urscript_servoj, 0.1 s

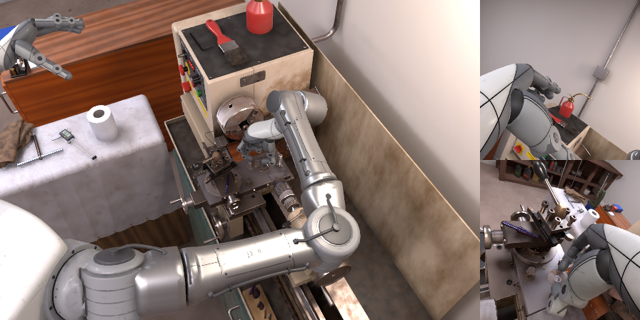R joints 53 63 -45 94 113 -79 -54, 605 -290 270, -12 0 -99, -3 100 0, 10, tips 17 33 122, 18 71 124, 7 47 73, -11 44 65. L joints 54 38 9 141 -126 93 -87, 486 85 643, 37 -85 -37, -91 -27 -31, 104, tips 9 10 133, 25 -112 135, 7 -113 135, -11 -113 131. Torso joints 870. Camera -83 -548 1252, 55 25 -80, 37 -93 -3
servoj([0.9271, 1.1025, -0.7914, 1.6376, 1.9745, -1.3857, -0.9367]) # right
rq_move(231) # right
set_thumb([0.017, 0.033, 0.122]) # right
set_index([0.018, 0.071, 0.124]) # right
set_middle([0.007, 0.047, 0.073]) # right
set_ring([-0.011, 0.044, 0.065]) # right
servoj([0.9367, 0.6653, 0.1595, 2.4594, -2.2074, 1.6319, -1.5223]) # left
rq_move(0) # left
set_thumb([0.009, 0.010, 0.133]) # left
set_index([0.025, -0.112, 0.135]) # left
set_middle([0.007, -0.113, 0.135]) # left
set_ring([-0.011, -0.113, 0.131]) # left
set_torso([0.870])

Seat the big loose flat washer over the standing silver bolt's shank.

servoj([0.9307, 1.1266, -0.7750, 1.6067, 1.9661, -1.3438, -0.8459]) # right
rq_move(255) # right
set_thumb([0.017, 0.036, 0.121]) # right
set_index([0.018, 0.067, 0.122]) # right
set_middle([0.007, 0.047, 0.072]) # right
servoj([0.9367, 0.6649, 0.1585, 2.4582, -2.2081, 1.6314, -1.5230]) # left
